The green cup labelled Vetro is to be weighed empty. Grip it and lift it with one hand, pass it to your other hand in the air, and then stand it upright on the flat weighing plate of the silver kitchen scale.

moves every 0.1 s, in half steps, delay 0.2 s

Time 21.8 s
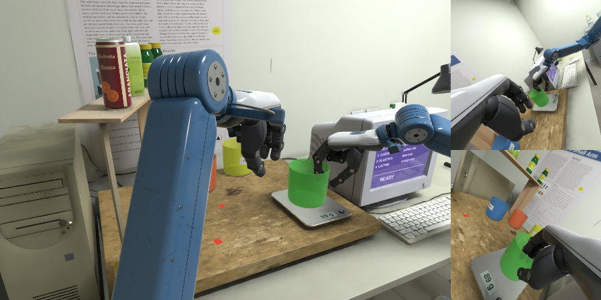C521 R579611467473595516423469555024t521545676i533590678m508590678r486558585l469557576e724597430 L521565393519592534456539419027t521458676i534409678m508409678r486443593l469445584e484609287

Rr500500503l501500502
Rr500500503l501500502
R503486497r500500502l501500502
R506472497l500500502
R513444493
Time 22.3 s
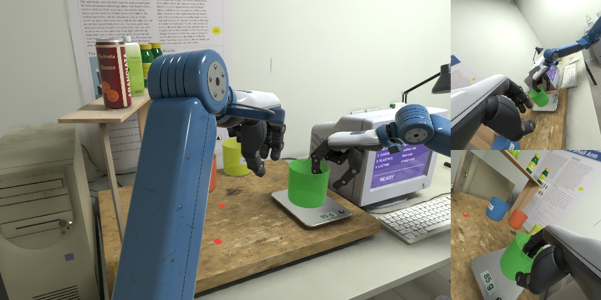C521 R579611467473595516423469555040t522536676i533597678m509597678r486557592l470556582e724597430 L521565393519592534456539419027t521458676i534409678m508409678r486443593l469445584e484609287

R519422485
R532410472
R546414460
R559432446
R570448437
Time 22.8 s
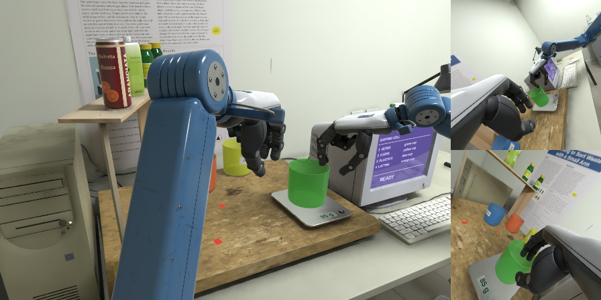C521 R582596464473595517423468555040t522536676i533597678m509597678r486557594l469556584e725591433 L521565393519592534456539419027t521458676i534409678m508409678r486443593l469445584e484609287

R569468436e560474488
R563480442
R547490456
R530494471
R515498484
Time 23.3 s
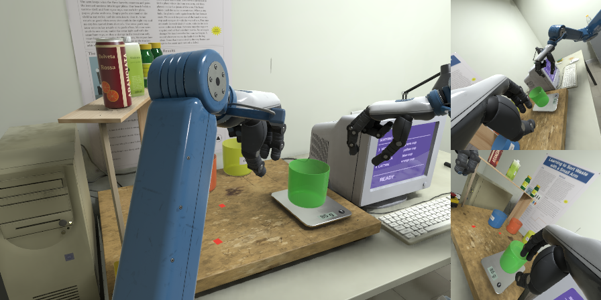C521 R599583449472595517423467555040t522536676i533597678m509597678r486557594l469556584e739584431 L521564393519592534456539419027t521458676i534409678m508409678r486443593l469445584e485609287

hold
hold
hold
hold
hold
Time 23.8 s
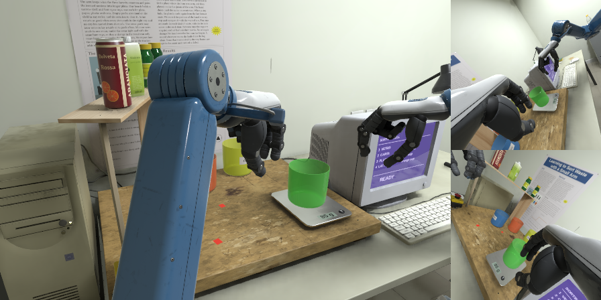C521 R603583445473595516423468555040t522536676i533597678m509597678r486557594l469556584e743583429 L521565393519592534456539419027t521458676i534409678m508409678r486443593l469445584e484609287

hold
hold
hold
hold
hold
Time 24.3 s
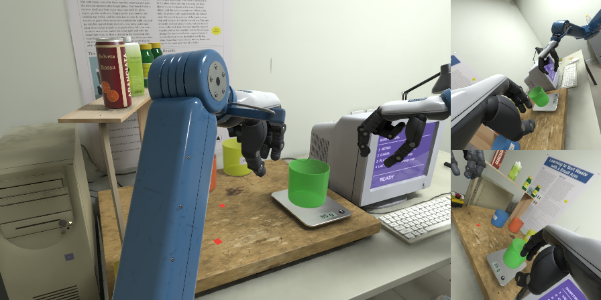C521 R603583445473595516423469555040t522536676i533597678m509597678r486557594l469556584e743583430 L521565393519592534456539419027t521458676i534409678m508409678r486443593l469445584e484609287

hold
hold
hold
hold
hold
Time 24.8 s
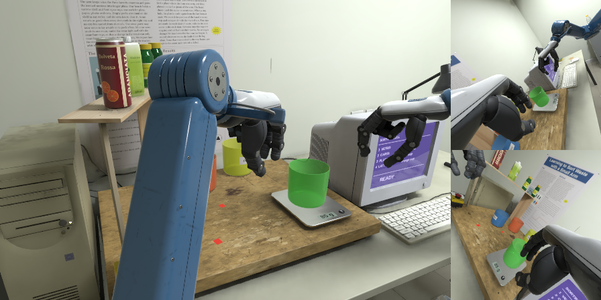C521 R603583445473595516423469555040t522536676i533597678m509597678r486557594l469556584e743583430 L521565393519592534456539419027t521458676i534409678m508409678r486443593l469445584e484609287

done
